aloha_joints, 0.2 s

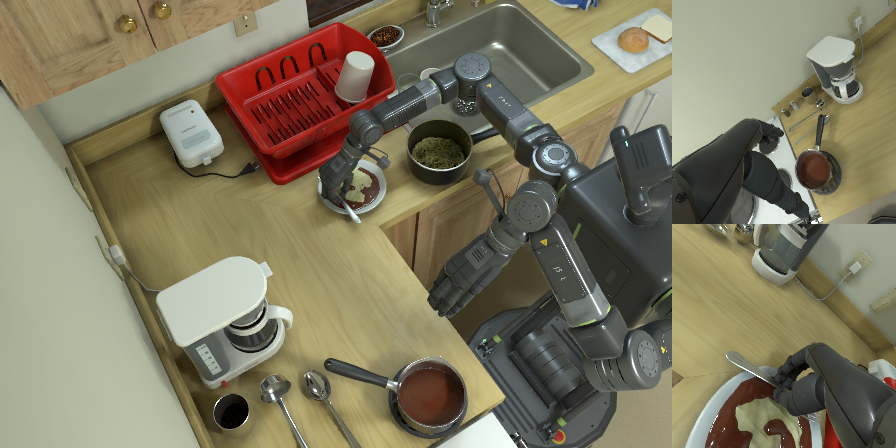R joints 86 96 -91 94 95 -47 -9, 407 -562 41, 0 0 -100, 100 8 0, 5, tips 15 37 124, 24 57 125, 6 57 125, -10 42 61, -21 40 55. L joints 122 3 -61 74 74 -115 66, 434 -42 421, 0 0 -100, -100 0 0, 96, tips 15 12 123, 21 -106 124, 4 -106 125, -13 -107 122, -28 -104 102. Torso joints 300. Camera 840 324 1485, -22 -48 -85, -86 50 -6
[2.122, 0.048, -1.063, 1.298, 1.290, -2.013, 1.155, 1.00, 0.015, 0.012, 0.123, 0.021, -0.106, 0.124, 0.004, -0.106, 0.125, -0.013, -0.107, 0.122, -0.028, -0.104, 0.102, 1.506, 1.681, -1.583, 1.645, 1.667, -0.815, -0.155, 0.05, 0.015, 0.037, 0.124, 0.024, 0.057, 0.125, 0.006, 0.057, 0.125, -0.010, 0.042, 0.061, -0.021, 0.040, 0.055, 0.300]

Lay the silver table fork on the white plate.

[2.122, 0.048, -1.063, 1.298, 1.290, -2.013, 1.156, 1.00, 0.015, 0.012, 0.123, 0.021, -0.106, 0.124, 0.004, -0.106, 0.125, -0.013, -0.107, 0.122, -0.028, -0.104, 0.102, 1.503, 1.680, -1.586, 1.643, 1.667, -0.810, -0.156, 0.00, 0.016, 0.042, 0.123, 0.024, 0.055, 0.125, 0.007, 0.055, 0.124, -0.010, 0.042, 0.061, -0.021, 0.040, 0.055, 0.300]
